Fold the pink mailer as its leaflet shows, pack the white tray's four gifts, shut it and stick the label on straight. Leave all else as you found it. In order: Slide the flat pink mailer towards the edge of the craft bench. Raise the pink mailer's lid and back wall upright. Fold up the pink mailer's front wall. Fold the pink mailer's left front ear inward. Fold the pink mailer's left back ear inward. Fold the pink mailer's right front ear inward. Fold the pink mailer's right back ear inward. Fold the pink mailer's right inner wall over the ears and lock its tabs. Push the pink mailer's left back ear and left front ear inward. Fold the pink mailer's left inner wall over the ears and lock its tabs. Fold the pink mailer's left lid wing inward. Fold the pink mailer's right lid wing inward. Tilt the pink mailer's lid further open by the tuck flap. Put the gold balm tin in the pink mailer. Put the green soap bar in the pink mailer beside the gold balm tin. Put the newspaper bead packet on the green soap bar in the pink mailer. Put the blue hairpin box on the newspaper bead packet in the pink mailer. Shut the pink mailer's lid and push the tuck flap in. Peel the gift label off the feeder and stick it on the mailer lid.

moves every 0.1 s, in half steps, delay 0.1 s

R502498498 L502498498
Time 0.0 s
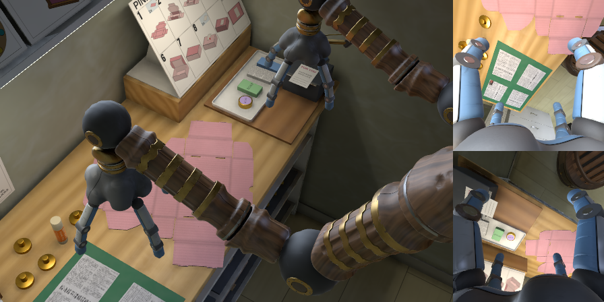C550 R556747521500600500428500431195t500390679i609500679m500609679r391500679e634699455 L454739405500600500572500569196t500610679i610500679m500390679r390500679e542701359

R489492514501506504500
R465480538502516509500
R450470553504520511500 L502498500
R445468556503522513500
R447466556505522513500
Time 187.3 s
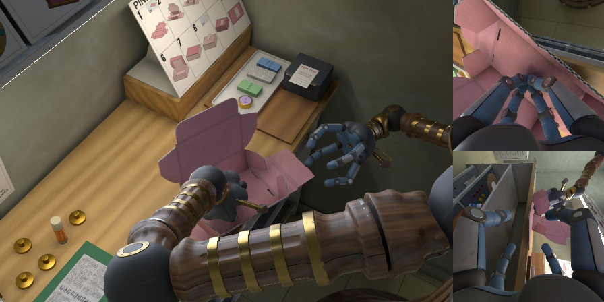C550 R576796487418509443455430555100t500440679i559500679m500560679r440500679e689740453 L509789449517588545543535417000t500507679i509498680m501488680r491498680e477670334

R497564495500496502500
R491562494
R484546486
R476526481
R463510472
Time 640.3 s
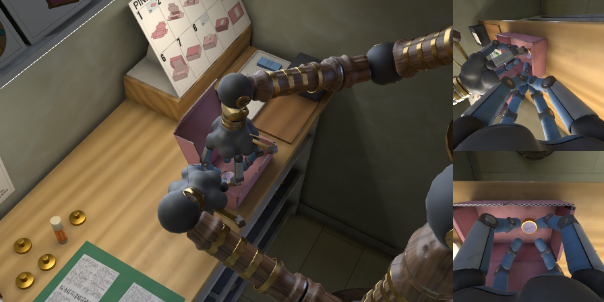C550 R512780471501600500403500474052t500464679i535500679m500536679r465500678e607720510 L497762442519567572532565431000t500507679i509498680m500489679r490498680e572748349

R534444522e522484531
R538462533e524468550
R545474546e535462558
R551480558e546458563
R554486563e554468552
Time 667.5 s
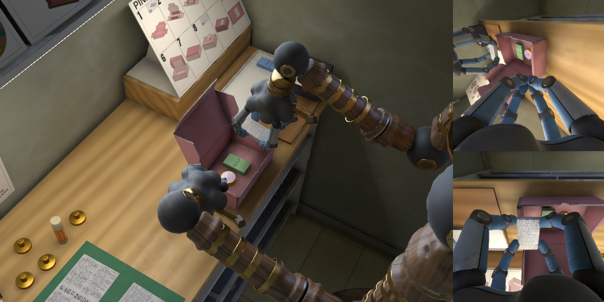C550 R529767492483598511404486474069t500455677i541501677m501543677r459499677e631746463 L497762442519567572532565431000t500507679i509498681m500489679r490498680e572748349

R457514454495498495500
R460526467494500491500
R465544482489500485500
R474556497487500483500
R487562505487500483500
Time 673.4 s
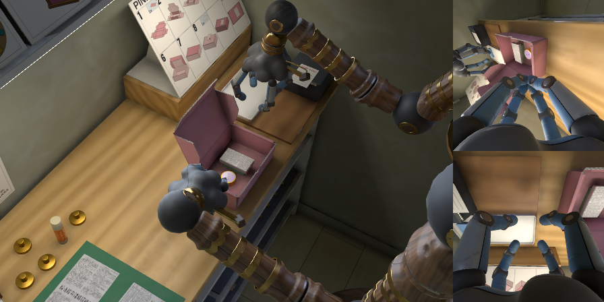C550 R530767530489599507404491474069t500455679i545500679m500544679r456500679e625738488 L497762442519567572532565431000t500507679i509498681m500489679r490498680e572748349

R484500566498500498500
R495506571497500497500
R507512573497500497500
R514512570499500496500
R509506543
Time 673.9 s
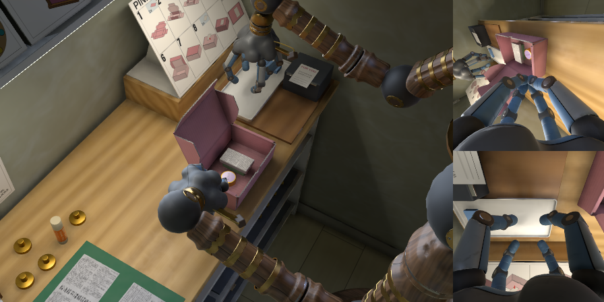C550 R526768549493600504403494474070t500455679i545500679m500545679r456500679e619729501 L497762442519567572532565431000t500507679i509498681m500489679r490498680e573748349

R504500511
hold
hold
hold
hold
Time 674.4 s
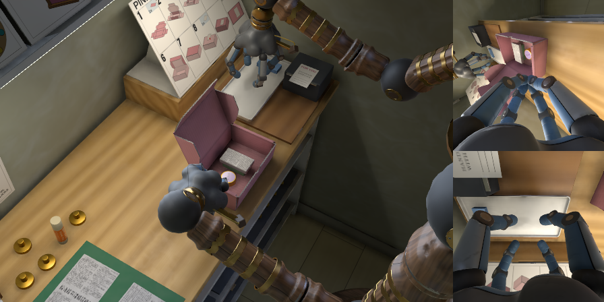C550 R527769555494600504403496474070t500455679i545500679m500545679r456500679e619728504 L497762442519567572532565431000t500507679i509498681m500489679r490498680e573748349

R498498498
hold
hold
hold
R510500521498500498500e502488519
R521502543e502480531
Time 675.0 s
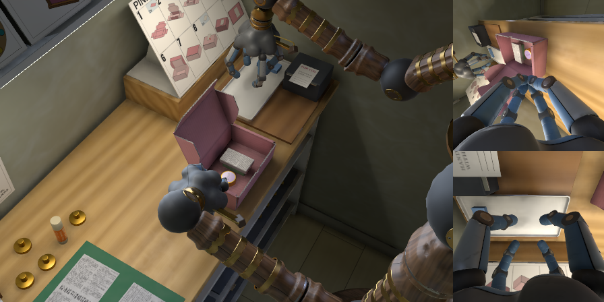C550 R527769555494600504403496474070t500455679i545500679m500545679r456500679e619728504 L497762442519567572532565431000t500507679i509498681m500489679r490498680e572748349

R526502552498500498500
R527504549497500497500
R525506544497500495500
R525508544499502496500
R526510542499502496500
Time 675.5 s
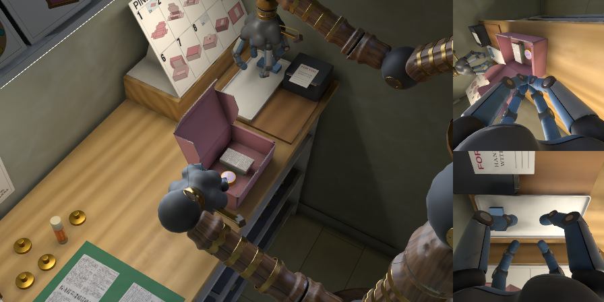C550 R533771568498600501403498474070t500455679i545500679m500545679r456500679e619723511 L497762442519567572532565431000t500507679i509498681m500489679r490498680e573747349

R528510543
R526512540500500498500
R526516540
R525522538
R524524534
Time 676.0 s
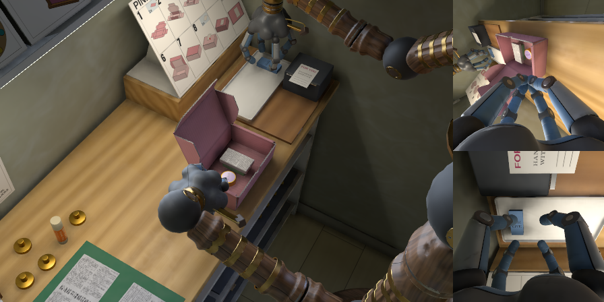C550 R540775580501600500403500475070t500455679i545500679m500545679r456500679e621720516 L497762442519567572532565431000t500507679i509498681m500489679r490498680e573747349

R514514519
hold
hold
hold
hold
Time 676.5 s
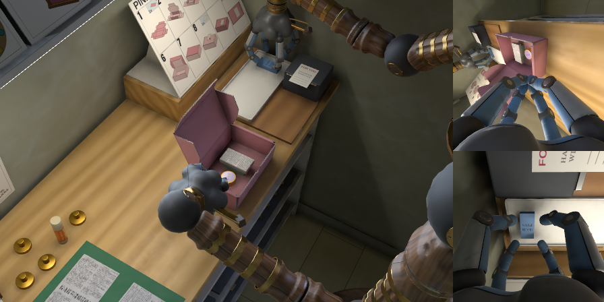C550 R544779585500600500403500475070t500455679i545500679m500545679r456500679e621719517 L497762442519567572532565431000t500507679i509498681m500489679r490498680e573747349

hold
R502510498
R502520498
R500524498
R500522500
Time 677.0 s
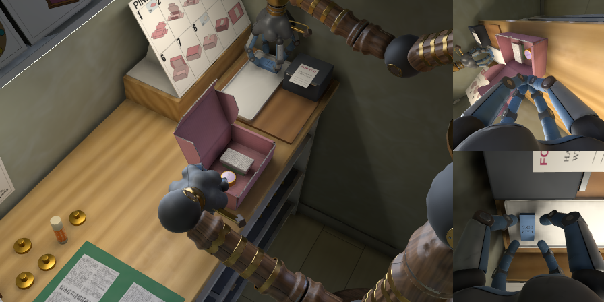C550 R544782585501600500403501475070t500455679i545500679m500545679r456500679e621719517 L497762442519567572532565431000t500507679i509498681m500489679r490498680e573747349

R500522498
R501520496
R503512497
hold
hold
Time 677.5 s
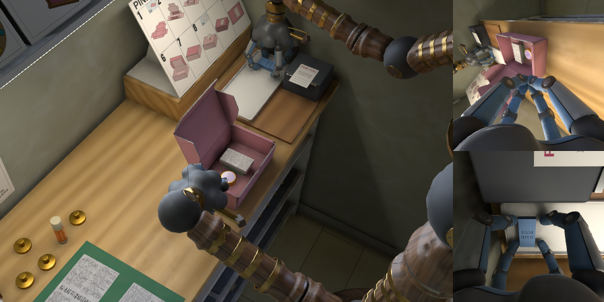C550 R544787585500600500403500475069t500455679i545500679m500544679r456500679e621720516 L497762442519567572532565431000t500507679i509498681m500489679r490498680e573747349

Rt500503500i497500500m500498500r503500500
Rt500509500i492500500m500492500r508500500
Rt500512500i488500500m500488500r512500500
Rt500504500i492500500m500492500r507500500
Rt500503498i495500498m500495498r506500498
Rt500507496i490499495m500491495r510500495
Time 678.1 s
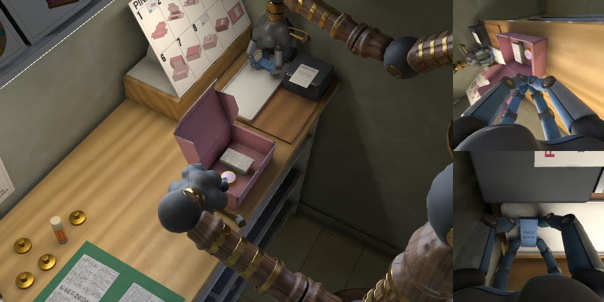C550 R544787586500600500403500475054t500464680i538500679m500537679r463500680e621720516 L497762442519567572532565431000t500507679i509498681m500489679r490498680e573747349

Rt500510495i487499494m499487494r513501494
Rm498489495
Rt500508497i489498496
hold
Ri490497496m497490496r511502496
R499494496
R497470493
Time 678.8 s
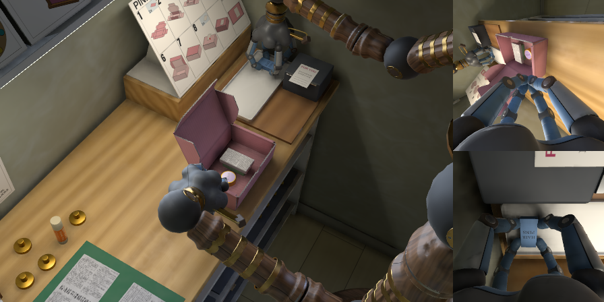C550 R544788586500600500403501475050t500466678i535501677m501535677r466499678e621720516 L497762442519567572532565431000t500507679i509498681m500489679r490498680e573747349

R495444487
R486438468i490496496r511503495
R476450448
R470466438i490493496m494491496r508506496e490506490
R470476438i490492496m498492497r505506498e490506490
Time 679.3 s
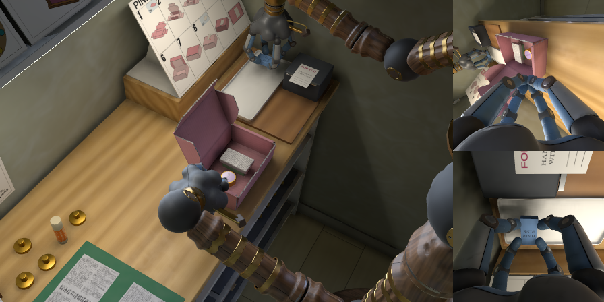C550 R540776579500600501403500475045t500467677i534503677m502532676r470498676e621721514 L497762442519567572532565431000t500507679i509498681m500489679r490498680e573747349

R471482437i491498496r507502497
R469486432
R472488429
R476488430500500502500
R478488428501500504500
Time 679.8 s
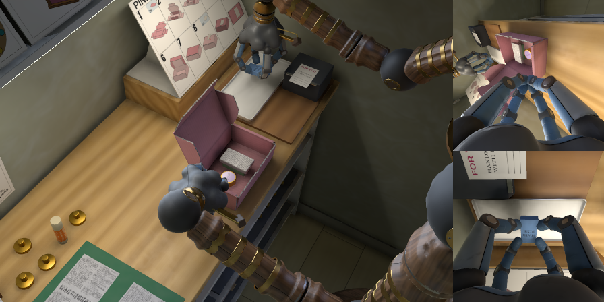C550 R532772562500600501403501475044t500468677i533503676m502531676r470497676e618725509 L497762442519567572532565431000t500507679i509498681m500489679r490498680e572748349

R480488428503500507500
R483492425504498509500
R487492426504498509500
R495492429505500507500
R506492434503500505500
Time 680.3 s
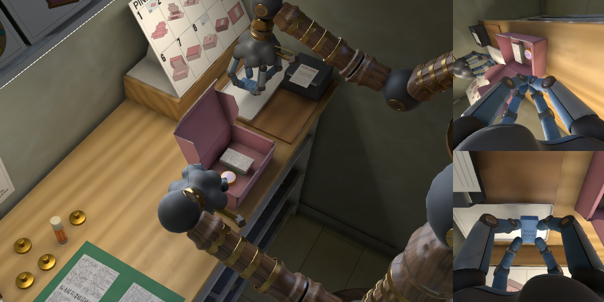C550 R527769542493600504403495474044t500468677i533503676m502531676r470497676e620732497 L497762442519567572532565431000t500507679i509498681m500489679r490498680e572748349

R520494433503500505500
R534496434503500505500
R541496431501500504500
R543494431501500504500
R538496435502500502500
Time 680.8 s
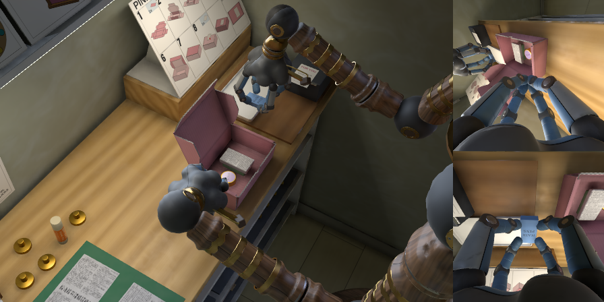C550 R532768524488599507404490474044t500468677i533503676m502531676r470497676e628741481 L497762442519567572532565431000t500507679i509498681m500489679r490498680e572748349

R532500437502500502500
R517500440502500502500
R500498441502500502500
R482496439502500502500
R469496436502500502500
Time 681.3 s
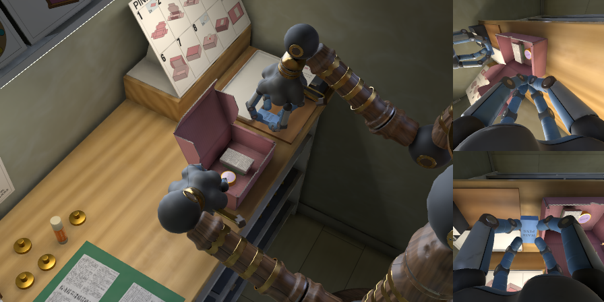C550 R538767506484598509404487474044t500468677i533503676m502531676r470497676e633746463 L497762442519567572532565431000t500507679i509498681m500489679r490498680e572748349

R460498436
R456502439e481494524
R455506443500498500500e477490530
R454510449498498498500
R449522461493500492500i492496497r507504497
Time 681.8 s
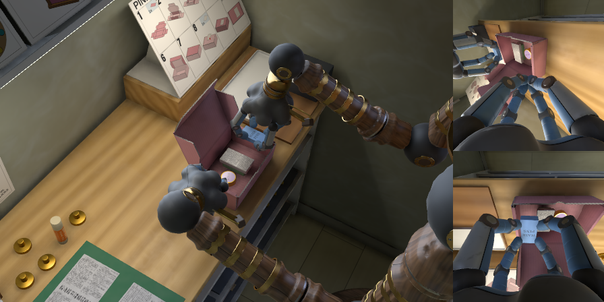C550 R527768490484598511404487474044t500468677i533503676m502531676r470497676e629745466 L497762442519567572532565431000t500507679i509498681m500489679r490498680e572748349

R450534477489500485500
R462550494486500481500
R481560504486500481500
R495548503490500488500
R504528501
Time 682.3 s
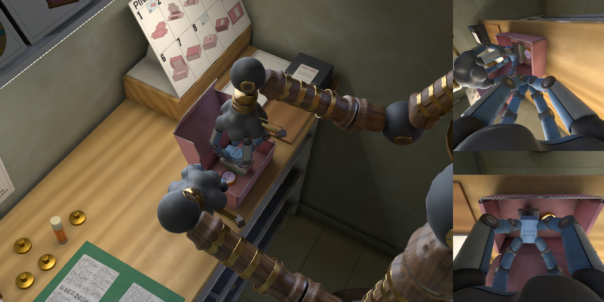C550 R516779484499600502403500475043t500468677i533503676m503531676r470497676e616739478 L497762442519567572532565431000t500507679i509498681m500489679r490498680e572747349

R506520499i491496496m495494498r506505498
Rm493496499r504506499
Ri491497497m495495499r505505499
hold
hold
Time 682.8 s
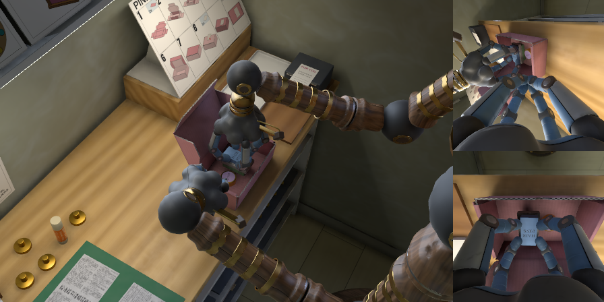C550 R516781484499600501403500475043t500467677i533503677m505530674r471495674e616739478 L497762442519567572532565431000t500507679i509498681m500489679r490498680e572747349

R504510501
R504508501t500504498i493498497m496496499r504504499
R502508500t500501499i498499499m499498499r501501499
Rt500499500i501500500m500501500r499500500
Rt500499500i501500500
Rt500499500i502500500m499503501r497501501
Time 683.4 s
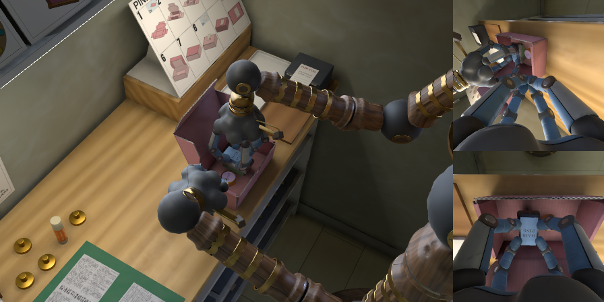C550 R516781484500600501403500475044t500466677i534503677m506530674r471494674e615739478 L497762442519567572532565431000t500507679i509498681m500489679r490498680e572747349

Rt500498500i502499500m499503501r497501501
Rt500494500i505498500m498506501r494502501
Rt500492501i507497501m495510503r490504503
Rt500492502i509496502m495510504r490505504
Ri508497502m496505503
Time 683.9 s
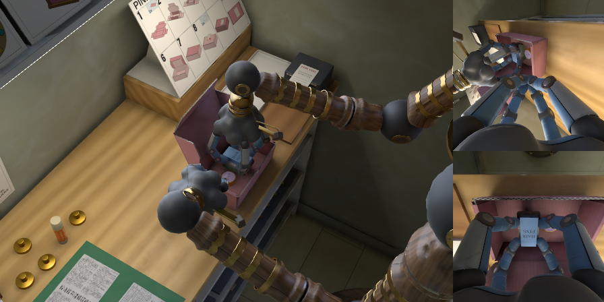C550 R516782484500600500403500475057t500460677i538502677m504537676r464496676e616739478 L497762442519567572532565431000t500507679i509498681m500489679r490498680e572748349

R502498500t500499500i507497502m498503501
R504486499t500501500i506498502m498502501
R505472497m499503501
R505464495505500507500i499501500m500501501
R508462493507500514500i496502499
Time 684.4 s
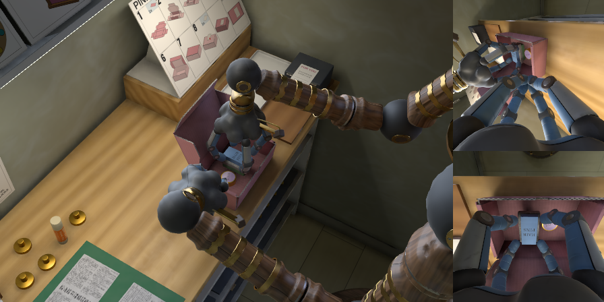C550 R516780484500600500403500475066t500457679i547498679m500543678r457500679e615739478 L497762442519567572532565431000t500507679i509498681m500489679r490498680e572747349

R510464492509500516500
R510466492509500514500
R505480495507500508500
hold
R500500500
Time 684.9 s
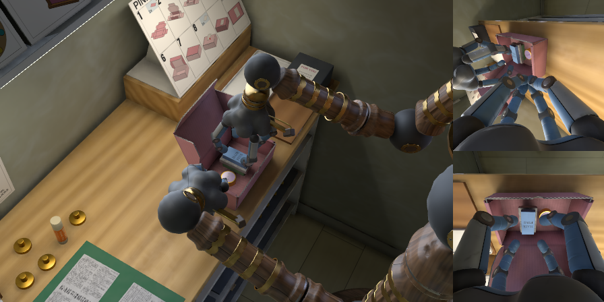C550 R518771483488599507404491474067t500457679i544500679m500544679r457500679e621742473 L497762442519567572532565431000t500507679i509498681m500489679r490498680e572747349

hold
hold
hold
hold
R504500501
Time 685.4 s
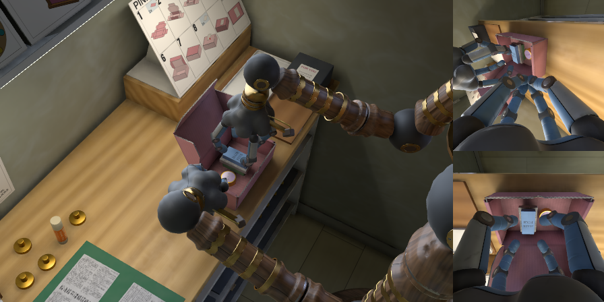C550 R518771483489599508404491474067t500457679i544500679m500544679r457500679e621742473 L497762442519567572532565431000t500507679i509498681m500489679r490498680e572747349

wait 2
R502498498
hold
R501482496501500504500
R500452492506500511500
R498432489509500516500e499500506
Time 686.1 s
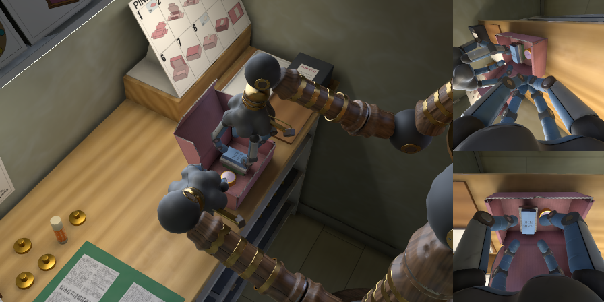C550 R518769483487599508404490474067t500457679i544500679m500544679r457500679e621742473 L497762442519567572532565431000t500507679i509498681m500489679r490498680e572747349

R496428489509500516500e496498509
R493430492509500514500e487492514
R489430494508500512500e478486526
R486430497506500509500e472474564
R485436501504500509500e473458599
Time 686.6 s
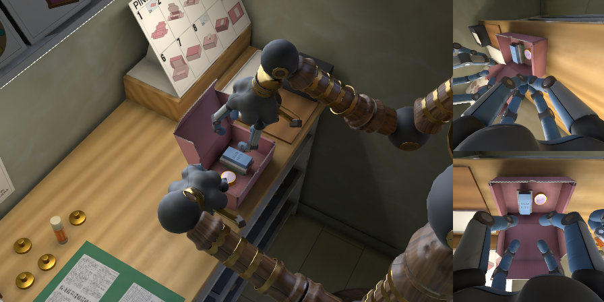C550 R515750480474595516406479473067t500457679i544500679m500544679r457500679e619741475 L497762442519567572532565431000t500507679i509498681m500489679r490498680e572748349

R485442505505500507500e474450605
R480442508503498507500e466444595
R474440509501498506500e459440585
R466440515501500504500e455440568
R466448517501500504500e458452542
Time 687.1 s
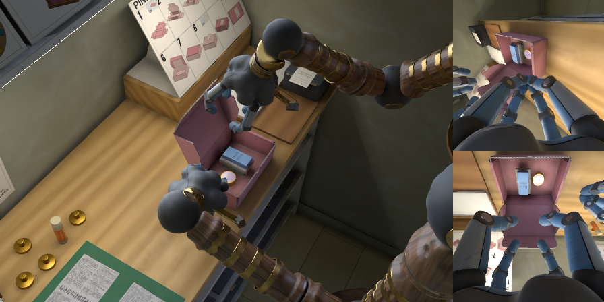C550 R509733482467592520408473472067t500457679i544500679m500544679r457500679e611727500 L497762442519567572532565431000t500507679i509498681m500489679r490498680e572748349

R479470510
R496490501
hold
hold
R488502508
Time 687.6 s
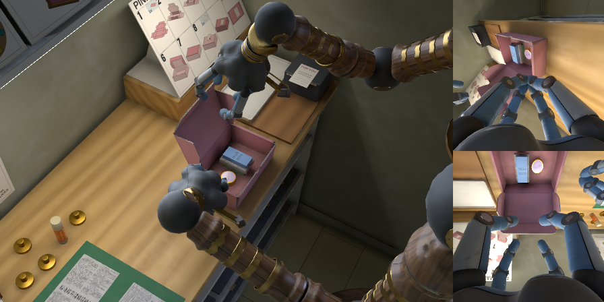C550 R504726484465591521408472472067t500457679i544500679m500544679r457500679e605721506 L497762442519567572532565431000t500507679i509498681m500489679r490498680e573748349

R474506515
R474510515500500498500
R477512513
R479514510498500500500
R484514509
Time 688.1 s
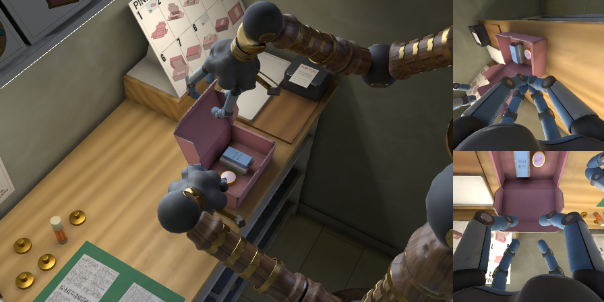C550 R498729488466592521408473472067t500457679i544500679m500544679r457500679e602719507 L497762442519567572532565431000t500507679i509498681m500489679r490498680e572747349

R486518509500500500500
R486524507
R489528506498500498500
R493528505
R504520499
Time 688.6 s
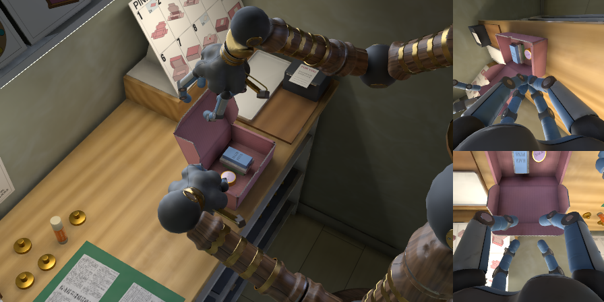C550 R494735490468593519408474472067t500457679i544500679m500544679r457500679e602719506 L497762442519567572532565431000t500507679i509498681m500489679r490498680e573748349

R516512491498500498500
R523504487
R528500483
R530498484498500498500e513508499
R528498483e510506500
